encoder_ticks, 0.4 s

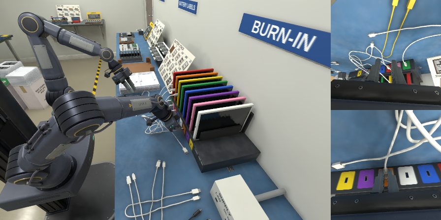R joints -4 45 20 86 -72 41 64, 641 -85 38, 57 -1 -82, 2 100 0, 7. L joints 74 -4 74 118 8 35 -45, 437 183 135, 47 -33 -82, 57 82 0, 23. Torso joints 401. Base. Camera 432 -585 607, 20 74 -64, 97 -24 1
1997,2563,2275,3028,1224,2517,2775,7,2888,2005,2890,3395,2142,2443,1540,23,401,0,0,2048

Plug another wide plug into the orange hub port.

1998,2572,2277,3013,1228,2519,2764,4,2890,2007,2892,3394,2138,2443,1543,23,401,0,0,2048
